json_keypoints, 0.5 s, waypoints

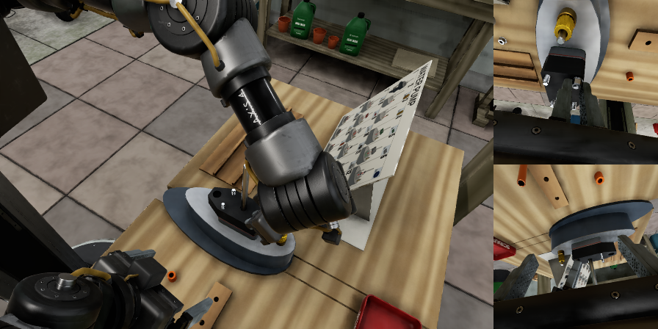R 469 -9 992, 17 56 -81, -96 29 0, 110. L 545 159 946, -44 15 -88, -32 -95 0, 12. Base. Camera 602 -128 1468, -18 61 -77, 94 34 5
{"right": {"points": [448.4, -76.4, 1088.9, 531.1, -27.8, 991.9, 406.8, 10.2, 992.1]}, "left": {"points": [597.9, 141.3, 1052.0, 539.8, 144.3, 945.8, 550.1, 174.7, 945.8]}, "base": [0.0, 0.0, 0.000]}

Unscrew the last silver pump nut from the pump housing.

{"right": {"points": [448.2, -76.5, 1089.0, 530.9, -27.9, 991.9, 406.6, 10.2, 992.1]}, "left": {"points": [601.5, 164.0, 1050.4, 545.7, 149.5, 944.6, 544.1, 169.5, 944.6]}}
